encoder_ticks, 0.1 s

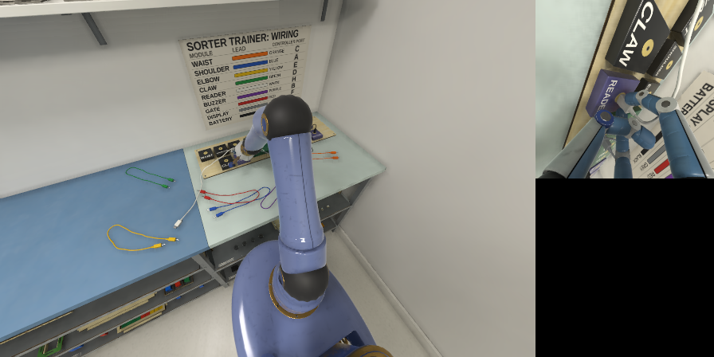R joints 14 32 9 110 -23 -4 18, 666 -56 46, 68 0 -73, 73 -6 68, 21, tips 0 28 101, 14 1 143, -14 3 144. Torso joints 454. Base. Camera 10 117 654, 57 -28 -77, -44 -90 0
2213,2413,2147,3297,1784,1998,2256,21,0,28,101,14,1,143,-14,3,144,454,0,0,2048

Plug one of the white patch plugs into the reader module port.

2217,2412,2151,3296,1782,1999,2256,7,0,28,101,-1,0,136,1,-1,137,454,0,0,2048
